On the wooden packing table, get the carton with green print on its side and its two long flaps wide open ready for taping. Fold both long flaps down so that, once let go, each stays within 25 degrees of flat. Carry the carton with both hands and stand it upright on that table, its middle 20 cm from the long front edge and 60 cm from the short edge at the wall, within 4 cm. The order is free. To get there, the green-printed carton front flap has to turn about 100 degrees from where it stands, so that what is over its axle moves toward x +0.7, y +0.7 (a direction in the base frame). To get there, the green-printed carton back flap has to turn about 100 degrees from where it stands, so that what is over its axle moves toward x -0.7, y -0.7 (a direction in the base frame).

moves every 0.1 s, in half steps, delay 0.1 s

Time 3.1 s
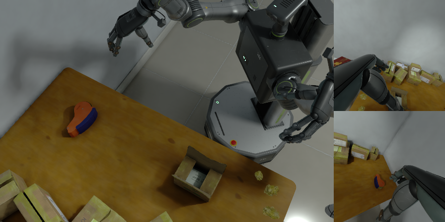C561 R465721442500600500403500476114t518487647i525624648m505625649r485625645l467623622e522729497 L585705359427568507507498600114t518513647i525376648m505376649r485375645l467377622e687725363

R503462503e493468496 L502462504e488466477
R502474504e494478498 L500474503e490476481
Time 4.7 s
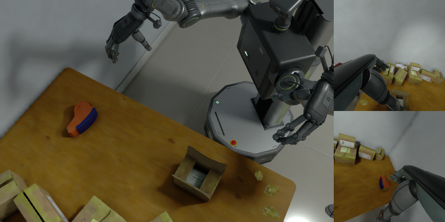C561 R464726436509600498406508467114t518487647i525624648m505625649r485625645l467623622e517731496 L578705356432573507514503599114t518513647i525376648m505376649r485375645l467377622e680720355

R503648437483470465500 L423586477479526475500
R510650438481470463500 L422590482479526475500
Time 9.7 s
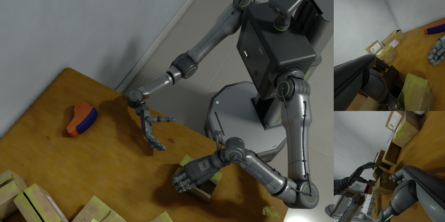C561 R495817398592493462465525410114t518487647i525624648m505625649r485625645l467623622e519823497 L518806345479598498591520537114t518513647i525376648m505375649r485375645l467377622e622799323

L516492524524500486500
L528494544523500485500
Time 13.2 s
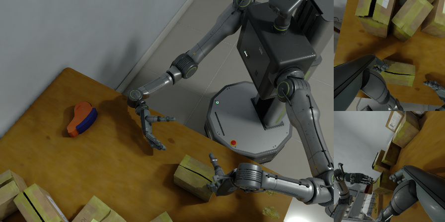C561 R495817398592493462465525410114t518487647i525624648m505625649r485625645l467623622e519824498 L538792343464557574497420560114t518513647i525376648m505375649r485375645l467377622e638770322

L525502458535438474500
L525504458535438474500
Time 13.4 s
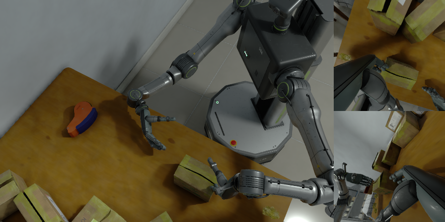C561 R495817398592493462465525410114t518487647i525624648m505625649r485625645l467623622e519824498 L540792340455552572481415550114t518513647i525376648m505375649r485375645l467377622e641767322

L526508459533438473500
L524516462532440474500
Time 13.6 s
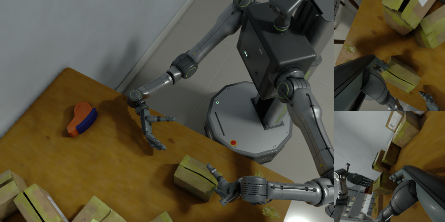C561 R495817398592493462465525410114t518487647i525624648m505625649r485625645l467623622e519824498 L541793336446549568467413536114t518513647i525376648m505375649r485375645l467377622e643765323

L518540468526450478500
L514562477518462484500
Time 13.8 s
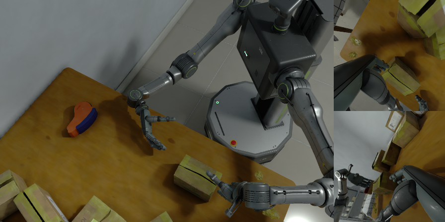C561 R495817398592493462465525410114t518487647i525624648m505625649r485625645l467623622e519824498 L542794332438547563456413521114t518513647i525376648m505375649r485375645l467377622e645763324

L507578488510478491500
L501578498
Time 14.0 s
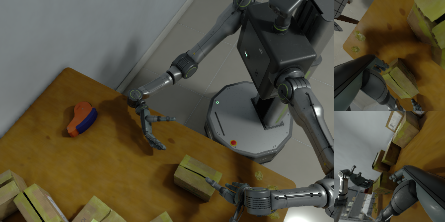C561 R495817398592493462465525410114t518487647i525624648m505625649r485625645l467623622e519824498 L543798330433546558449414510114t518513647i525376648m505375649r485375645l467377622e646763324

L485558511
L471536523
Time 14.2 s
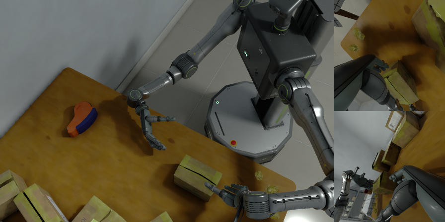C561 R495817398592493462465525410114t518487647i525624648m505625649r485625645l467623622e519823498 L543805329431546556447415505114t518513647i525376648m505375649r485375645l467377622e647766323

L460516529
L455506533500502500500
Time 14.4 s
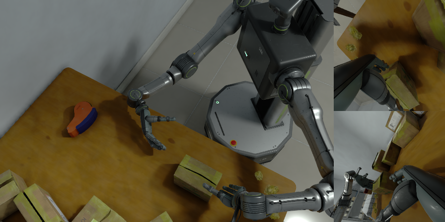C561 R495817398592493462465525410114t518487647i525624648m505625649r485625645l467623622e519823498 L541809330431546556447415505114t518513647i525376648m505375649r485375645l467377622e645773322

L452500533500504500500
L451498534500506500500
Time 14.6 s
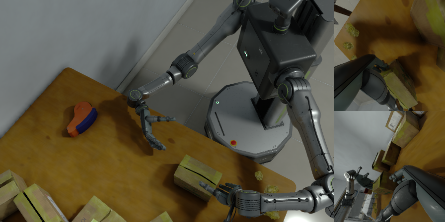C561 R495817398592493462465525410114t518487647i525624648m505625649r485625645l467623622e519824498 L537810332431547556447415506114t518513647i525376648m505375649r485375645l467377622e641780322

L448496535500506500500
L447496536500508500500
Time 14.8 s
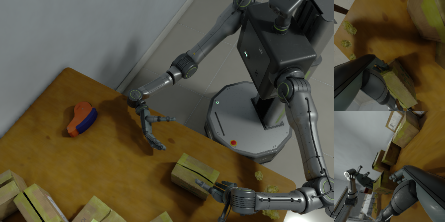C561 R495817398592493462465525410114t518487647i525624648m505625649r485625645l467623622e519824498 L534810334432547557447416506114t518513647i525375648m505375649r485375645l467377622e634786322

L447496536500508503500
L448498537500508503500
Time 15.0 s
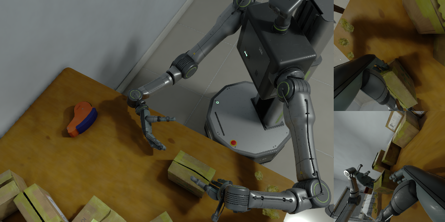C561 R495817398592493462465525410114t518487647i525624648m505625649r485625645l467623622e519824498 L529810337434547558446416508114t518513647i525375648m505375649r485375645l467377622e627792322

L455498533500506503500
L461498528500506500500m500501500
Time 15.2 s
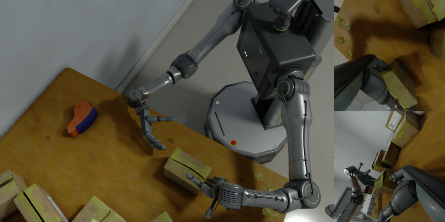C561 R495817398592493462465525410114t518487647i525624648m505625649r485625645l467623622e519824498 L525810340435547560447416509114t518513647i525375648m505375649r485375645l467377622e621796323

Li500501500
L488496511
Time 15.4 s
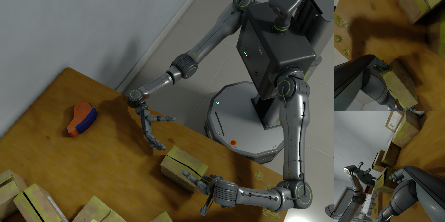C561 R495817398592493462465525410114t518487647i525624648m505625649r485625645l467623622e519824498 L521810342436547561447416510114t518513647i525375648m505375649r485375645l467377622e615799324

hold
R503496503 Lm500501501
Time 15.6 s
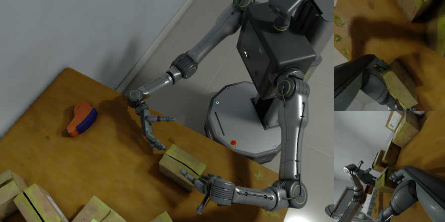C561 R495817398592493462465525410114t518487647i525624648m505625649r485625645l467623622e519824498 L520810343437547562447416510114t518513647i525376648m505375649r485375645l467377622e613800325

Li500502501
L500498503
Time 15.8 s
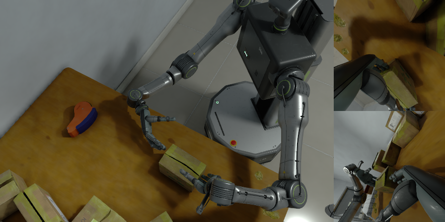C561 R495817398592493462465525410114t518487647i525624648m505625649r485625645l467623622e519824498 L520810343437547562447416510114t518513647i525376648m505375649r485375645l467377622e613800325

Lm500502500
Li500501500
